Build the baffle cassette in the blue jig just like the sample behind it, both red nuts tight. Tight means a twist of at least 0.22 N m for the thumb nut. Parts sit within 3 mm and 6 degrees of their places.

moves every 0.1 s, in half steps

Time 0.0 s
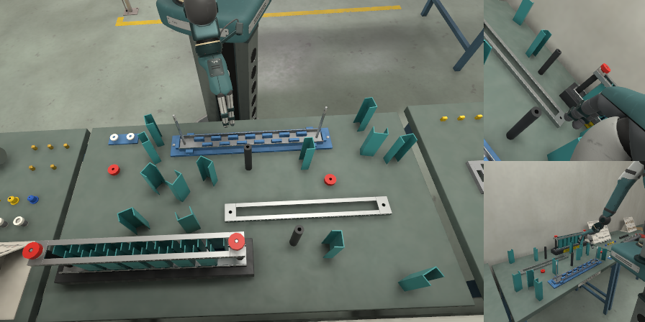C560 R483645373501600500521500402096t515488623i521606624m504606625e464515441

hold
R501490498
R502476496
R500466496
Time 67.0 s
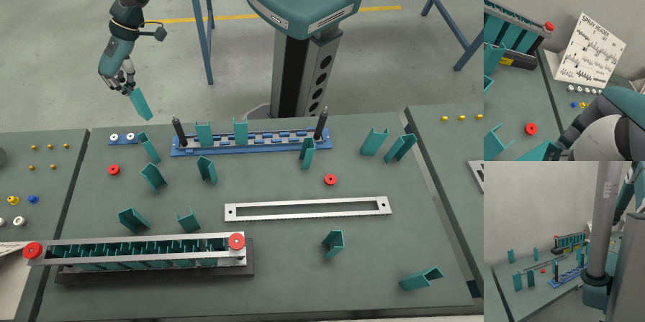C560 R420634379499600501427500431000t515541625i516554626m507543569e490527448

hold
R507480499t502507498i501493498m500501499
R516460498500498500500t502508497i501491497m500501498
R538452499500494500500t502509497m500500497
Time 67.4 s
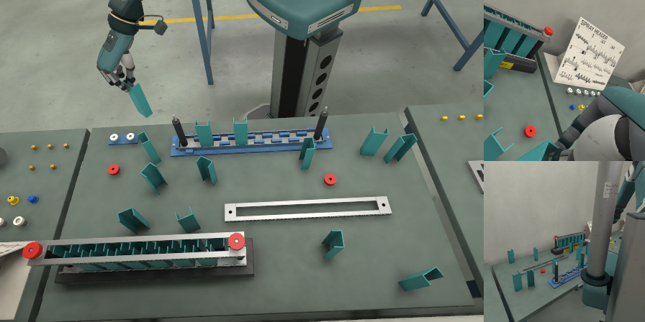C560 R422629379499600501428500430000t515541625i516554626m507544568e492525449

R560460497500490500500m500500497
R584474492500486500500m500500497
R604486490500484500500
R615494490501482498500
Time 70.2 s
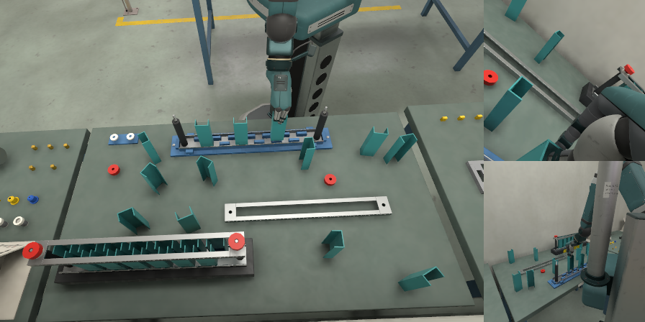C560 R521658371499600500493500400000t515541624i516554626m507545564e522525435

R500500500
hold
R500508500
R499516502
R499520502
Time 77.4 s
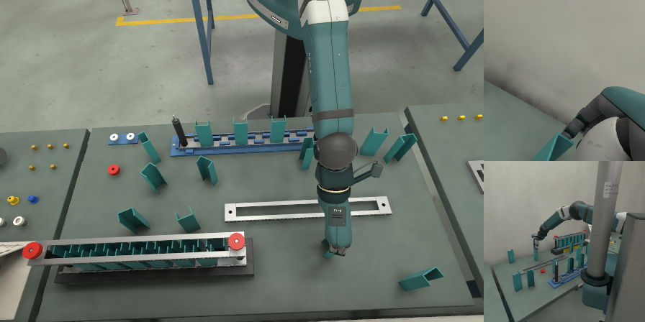C560 R548668288518598497485500401023t515518624i515569626m506544570e533578398

R495502502496528479500
R495502502494528478500
R497504503492528477500
R496504505490526476500
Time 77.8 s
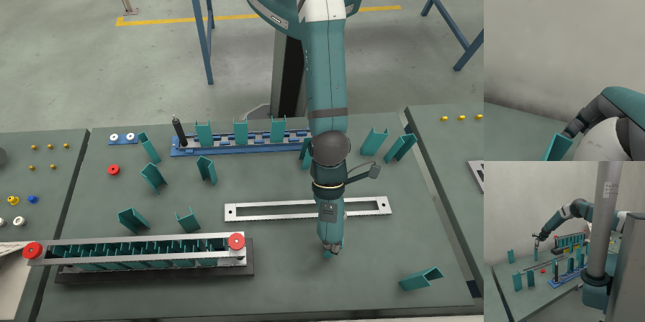C560 R548668288532594488466500406023t515518624i515569626m506544568e532575399

R496504505490526476500
R496504505489524476500
R496504505489524476500
R496504505488520477500t500504500i501495499
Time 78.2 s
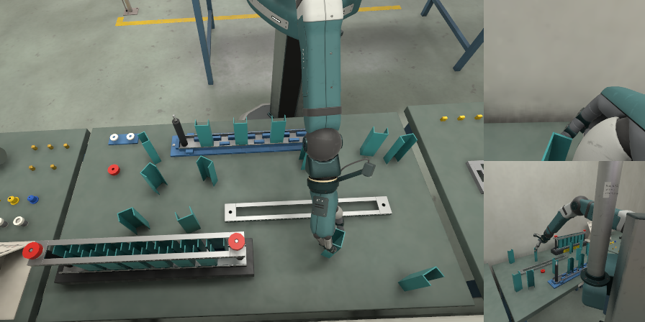C560 R548668288544586474450500413023t515518624i515569626m506544568e531572399

R498504504491512485500t500501500i500498500
Rt500499500i500501500
Rt500497500i500504500
Rt500495500i500505500
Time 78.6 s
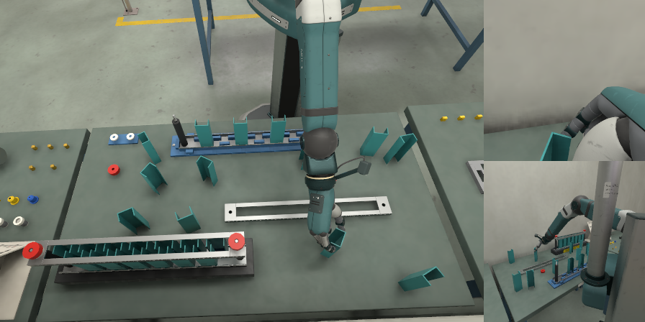C560 R548668289548582469445500416026t515517625i515571626m506544568e531572399

R498500499500500500500t500490500i500514499m500500502
R498498499t500495500i500510500m500500504
Rt500499500m500500505
R500496500i500501500
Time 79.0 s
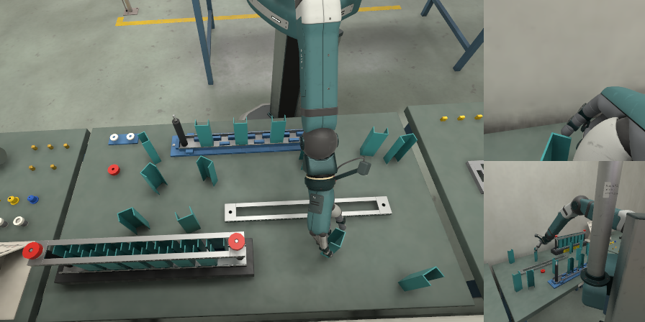C560 R548668288548582469445500416038t515510625i515583626m506544572e531572399

R500488500m500500502
R500476500m500500501
R500470500
R499472502
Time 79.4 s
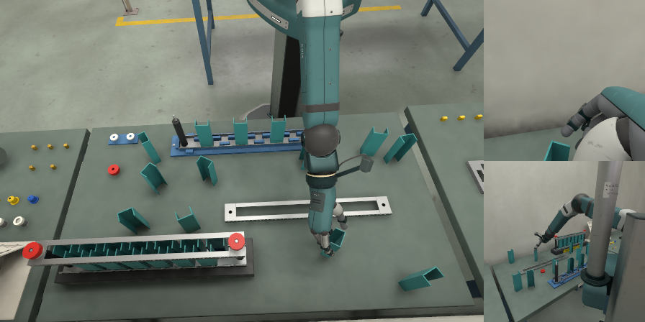C560 R548664288548582468445500416036t515511625i515582626m506544574e531569400

R499484502
hold
hold
R503484499504494506500t500505500i500495500
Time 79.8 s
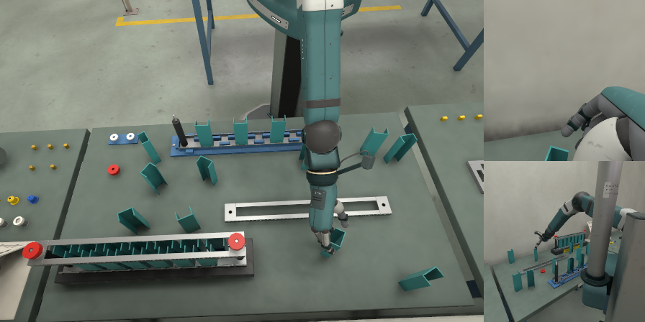C560 R547662289548582469445500416036t515511625i515582626m506544574e531568401

R503472497509488515500t500511500i500489500
R504474495511480520500t500511500i500488500
R504488495514476523500t500511500i500487500
R505496493513474525500t500510500i500493500
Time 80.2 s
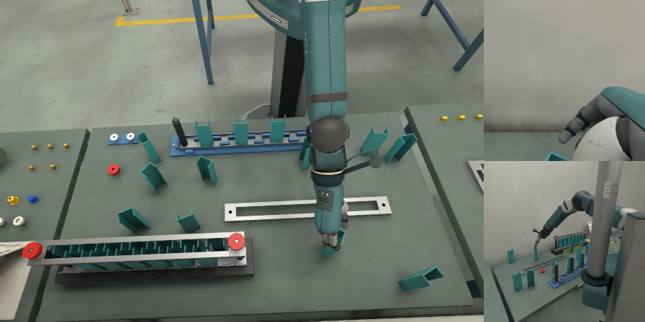C560 R548658288539590480456500410019t515522625i515570626m506544574e532567401

R505498493511472526500t500508500i500493500
R504498495509470525500t500504500
R506498496507470525500t500502499i500495499
R506500496505470524500t501504499i501494499m500500498
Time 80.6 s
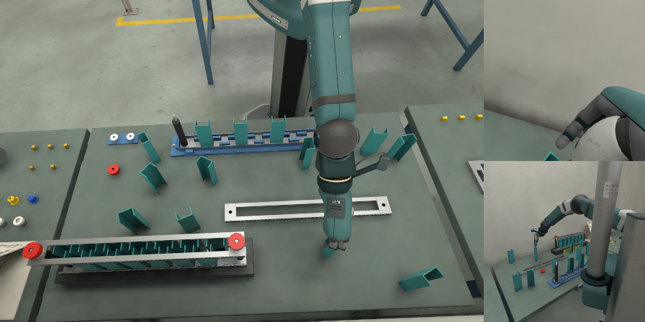C560 R548658288525597493475500403009t515530625i515563626m506544574e532571400

R506498496505470524500t500501500i500499500m500500501
R506498496503470523500
R507498499501468522500
R507498499499468523500i500501500
